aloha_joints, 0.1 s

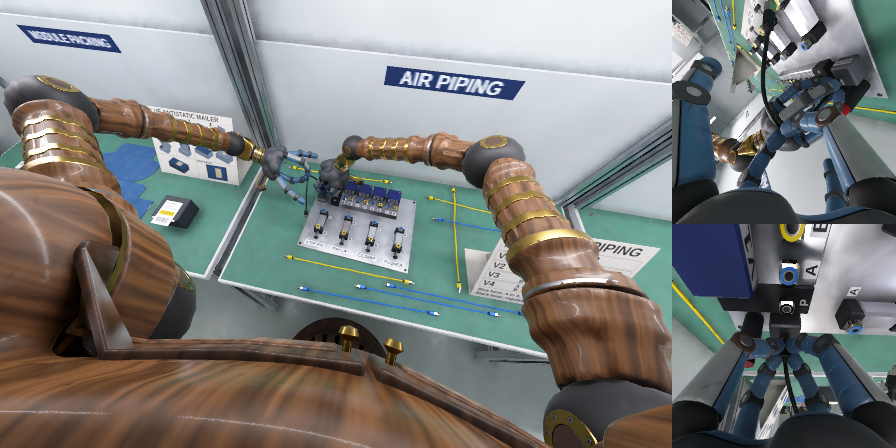R joints 1 80 -115 65 105 -40 -79, 709 236 78, 1 43 -90, -72 62 29, 8, tips 0 -13 176, 14 3 177, 1 15 177, -13 -1 176. L joints 58 94 -136 87 9 51 52, 656 274 200, 9 -89 -44, -5 43 -90, 0, tips 0 7 164, 115 0 177, -1 -10 164, -116 0 177. Torso joints 442. Base. Camera 103 21 870, 49 13 -86, 25 -97 0
[1.017, 1.632, -2.370, 1.521, 0.152, 0.893, 0.900, 0.00, 0.000, 0.007, 0.164, 0.115, 0.000, 0.177, -0.001, -0.010, 0.164, -0.116, 0.000, 0.177, 0.013, 1.393, -2.008, 1.141, 1.835, -0.701, -1.376, 0.04, 0.000, -0.013, 0.176, 0.014, 0.003, 0.177, 0.001, 0.015, 0.177, -0.013, -0.001, 0.176, 0.442, 0.000, 0.000, 0.000]

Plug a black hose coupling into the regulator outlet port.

[1.019, 1.643, -2.364, 1.528, 0.140, 0.899, 0.934, 0.00, 0.000, -0.011, 0.146, 0.115, 0.000, 0.177, 0.000, 0.018, 0.138, -0.116, 0.000, 0.177, 0.016, 1.397, -2.007, 1.148, 1.835, -0.700, -1.373, 0.00, 0.000, -0.009, 0.174, 0.008, 0.002, 0.174, 0.001, 0.009, 0.174, -0.007, -0.001, 0.173, 0.437, 0.000, 0.000, 0.000]
